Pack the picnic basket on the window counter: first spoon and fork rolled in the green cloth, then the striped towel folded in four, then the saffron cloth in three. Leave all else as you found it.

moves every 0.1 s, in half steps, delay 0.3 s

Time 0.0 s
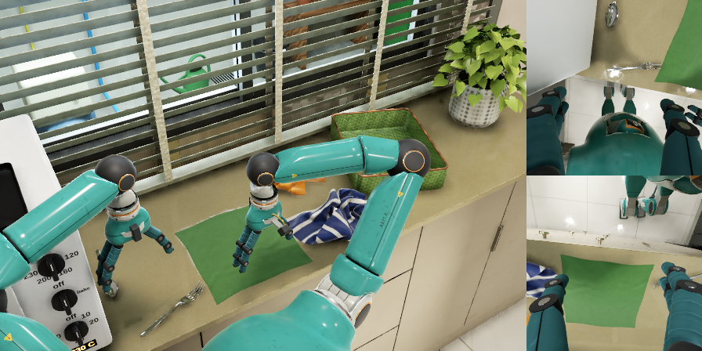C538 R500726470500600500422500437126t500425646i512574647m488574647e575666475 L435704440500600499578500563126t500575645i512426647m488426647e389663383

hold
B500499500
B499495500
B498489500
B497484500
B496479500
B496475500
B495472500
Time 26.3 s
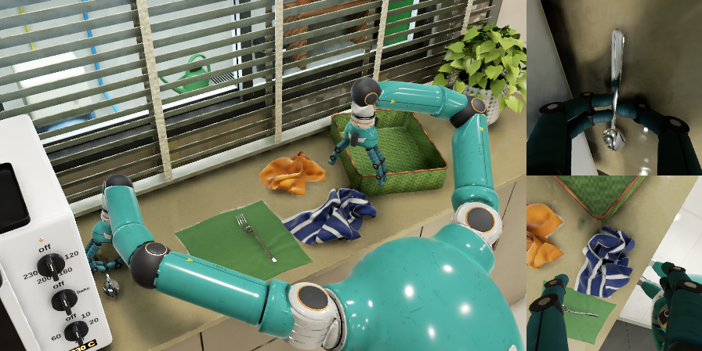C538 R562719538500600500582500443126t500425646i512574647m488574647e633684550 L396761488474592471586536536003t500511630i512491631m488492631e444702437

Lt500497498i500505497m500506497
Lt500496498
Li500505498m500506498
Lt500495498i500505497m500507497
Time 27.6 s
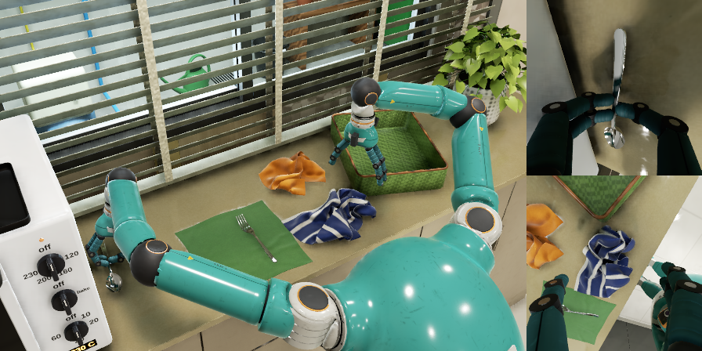C538 R562719538500600500582500443126t500425646i512574647m488574647e633684550 L399756490474592471586536536001t500510629i512492631m488492632e444700438

L508486504
hold
hold
L515500503500498497500e503492500
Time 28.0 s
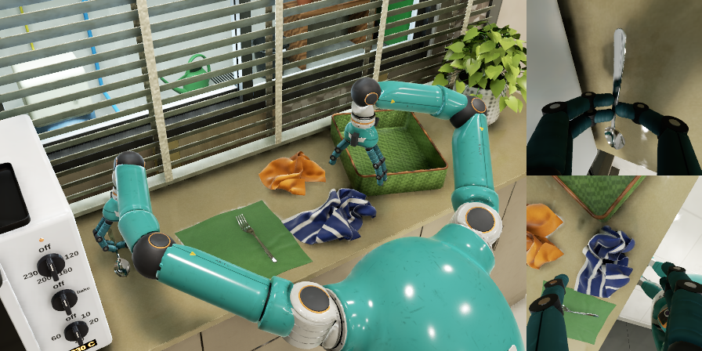C538 R562719538500600500582500443126t500425646i512574647m488574647e633684550 L404746493474592471586536536001t500510629i512492631m488492632e445696439

L536498507502496496500
L561496514502494493500
Rt500504500i500496500m500496500 L583494519503494490500
R498502497500494500500t500512500i500488500m500488500 L597494521504492489500
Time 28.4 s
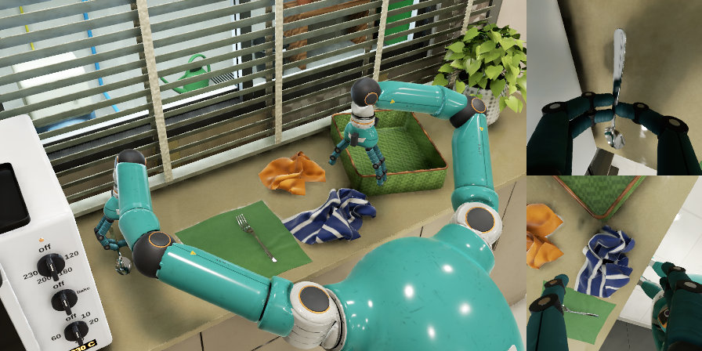C538 R562719538500600500582500443126t500425646i512574647m488574647e633684550 L406746493475592471586535537001t500510629i512492631m488492632e446696440

R497504492500488500500 L603494522506490488500e504490502
R493508488500480500500t500510499i500489499m500489499 L603494522506490488500e505490506
R489510483500472500500t500507499i500490499m500490499 L604494523506492488500e506492511
R487512480500468500500t500506500i500489500m500489500 L606498522504494489500e508490517
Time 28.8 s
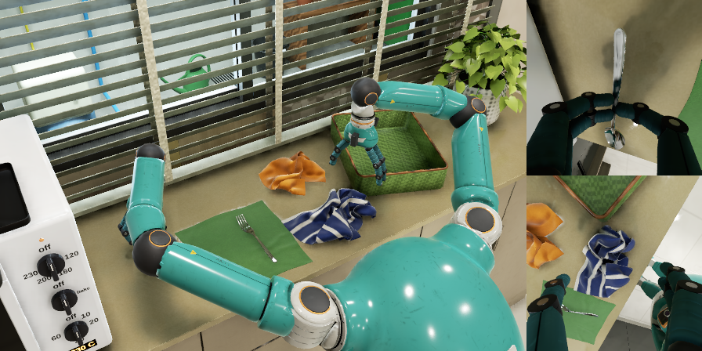C538 R562719537500600500583500445122t500429646i512569647m488569647e632684551 L423745497482594472586529542001t500510629i512492631m488492632e446694439

R488512479500466500500t500506500i500488500m500488500 L606500522504494489500
R488512479498466501500t500506500i500487500m500487500 L604502523504496489500t500493497m500511492
R487512480498466501500t500507500i500488500m500488500 L604504523504498492500
R487512480500466500500t500508500i500488500m500488500 L606506522504500492500
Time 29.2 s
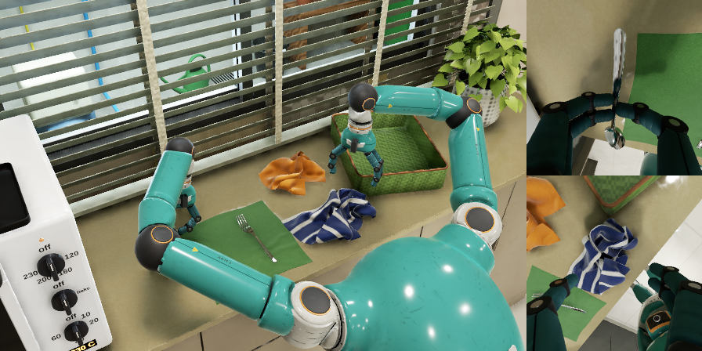C538 R560722534501600500592500462097t500441645i512555646m488555646e629685551 L446744502491596475585521548001t500510629i512492631m488492632e447692441

R487512480500466500500t500509500i500488500m500488500 L606506522504500492500
R487512480500464500500t500509500i500488500m500488500 L594514521502500493500e518496537
R488512479501466502500t500509500i500488500m500488500 L579526517502500493500
R488512479500466500500t500509500i500489500m500489500 L554544511
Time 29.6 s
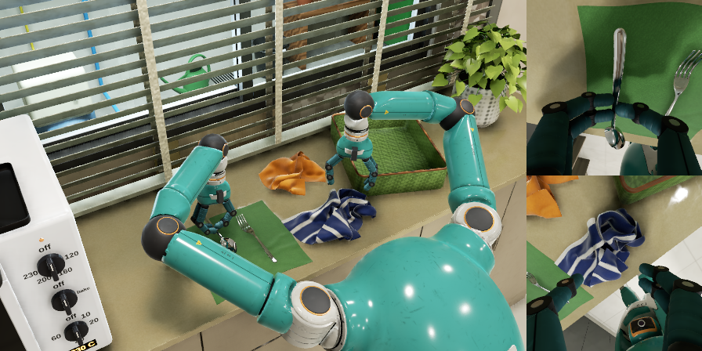C538 R557724529500600500599500487076t500448646i512541647m488541647e626687552 L470745507497598478586514550001t500510629i512492631m488492632e450692448

R487512480498466501500t500512500i500495500m500495500 L529556505502500496500
R486514478498466501500t500512500i500495500m500495500e481506502 L512550503
R488512479500466500500t500512500e480502500 L503536500t500495498i500507495m500509494
R490510480500466500500t500503499i500497499m500497499e480504500 L500520500t500498499i500503498m500503498
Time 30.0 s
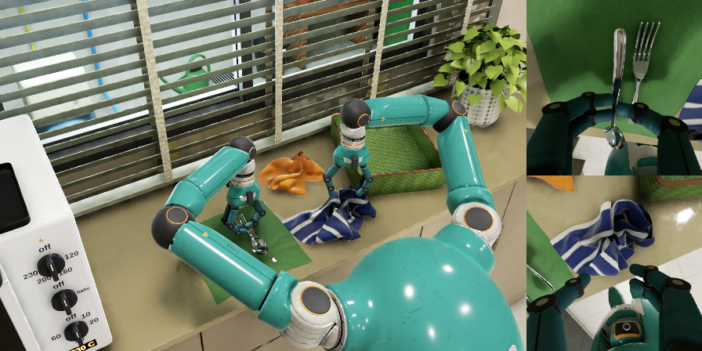C538 R555727525500600500599500514051t500459646i512528647m488528647e621689553 L487751510500598480586510550001t500510629i512492631m488492632e453693455

R488512481500470500500t500512496i500489497m500489497 L500508500t500501500i500499500m500499500
R492510486500478500500t500503500i500499500m500499500 L500502500t500502500i500498500m500498500
R494504492500486500500t500512497i500493498m500493498 L498498501t500504500i500496500m500496500
R498502497498492501500t500499502i500505502m500505502 L500490500t500505500i500495500m500495500
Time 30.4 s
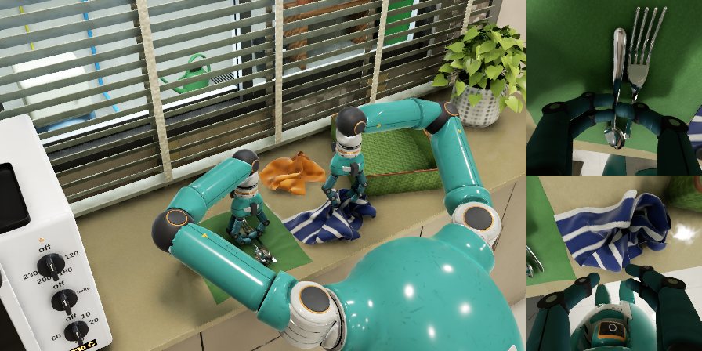C538 R552729520500600500592500540034t500472645i512523646m488523646e617690554 L489759511502598480586509550001t500510629i512492631m488492632e452696456

L500478500t500510500i500489499m500488499
R502500499500500500500t500496502 L500454500m500490499
L500438500m500493499
L499442498i500497500
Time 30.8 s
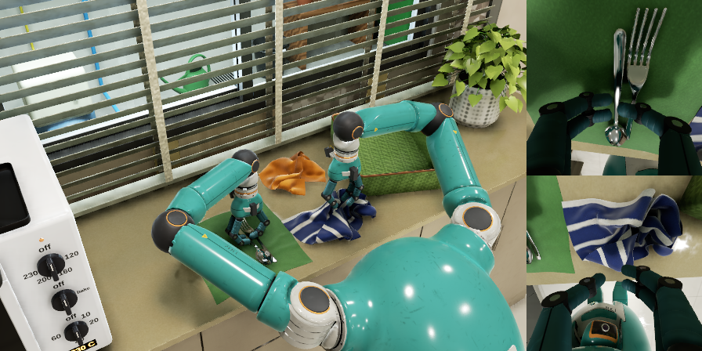C538 R551731518500600500586500551021t500480643i512518645m488518645e614691554 L489759511502598480586508550007t500513629i512489631m488489632e452696456

L499458498
L500478500t500500501
hold
hold
